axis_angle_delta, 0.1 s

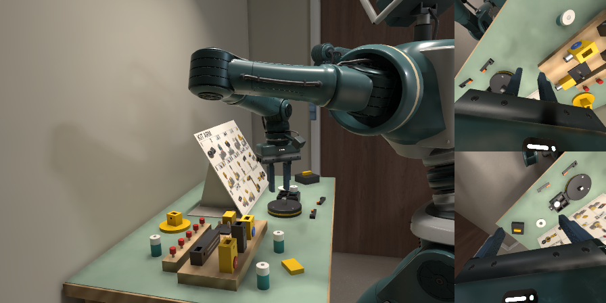R 388 -153 1049, 0 0 -100, 0 100 0, 110. L 310 191 887, 0 0 -100, 45 89 0, 33. Base. Camera -275 913 1164, 73 -66 -18, -68 -73 -5

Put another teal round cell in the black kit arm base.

right position: -0.1 0.0 0.0; rotation: -0.27 -0.96 -0.07 0.1
left position: 0.0 0.0 0.0; rotation: 0.15 -0.96 -0.24 0.1
base: -1.5 2.5 5.7
